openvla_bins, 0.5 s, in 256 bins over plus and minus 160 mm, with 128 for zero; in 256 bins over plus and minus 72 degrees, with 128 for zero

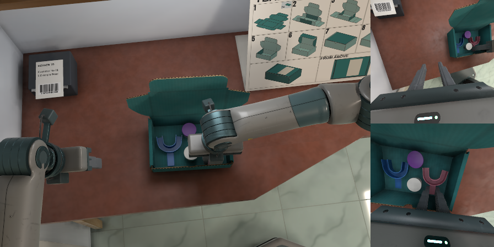R 72 97 1085, 0 33 94, 100 -6 2, 19. L -232 97 929, 19 14 97, 98 -10 -18, 40. Base. Camera 1072, 0 -33 -94

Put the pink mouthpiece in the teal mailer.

128 128 129 128 128 128 67 128 128 128 128 128 128 80 128 128 128
